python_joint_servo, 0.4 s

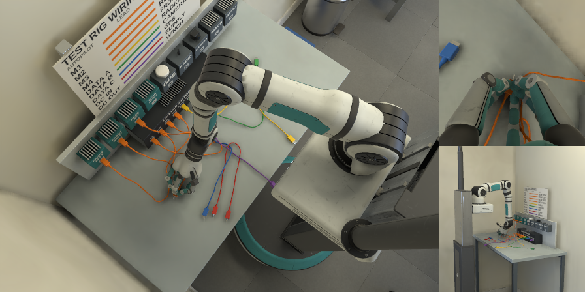R joints -21 73 104 -78 -49 111, 419 334 881, -9 75 -65, 97 -9 -23, 7, tips 0 -11 142, 7 -3 140, 5 8 141, -4 14 144, -12 -11 144. Torso joints 918. Base. Camera 192 420 2126, 16 -24 -96, -79 -61 2
arm.servo_j([-0.361, 1.281, 1.817, -1.361, -0.851, 1.940])
arm.gripper.move(0.007)
arm.move_thumb(0.000, -0.011, 0.142)
arm.move_index(0.007, -0.003, 0.140)
arm.move_middle(0.005, 0.008, 0.141)
arm.move_ring(-0.004, 0.014, 0.144)
arm.move_little(-0.012, -0.011, 0.144)
torso.move(0.918)
base.move(0.000, 0.000, 0.000)

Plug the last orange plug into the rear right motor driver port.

arm.servo_j([-0.360, 1.226, 1.860, -1.372, -0.849, 1.955])
arm.move_thumb(0.000, 0.005, 0.131)
arm.move_index(-0.014, 0.004, 0.123)
arm.move_middle(-0.008, -0.011, 0.123)
arm.move_ring(0.009, -0.013, 0.122)
arm.move_little(0.013, 0.006, 0.122)
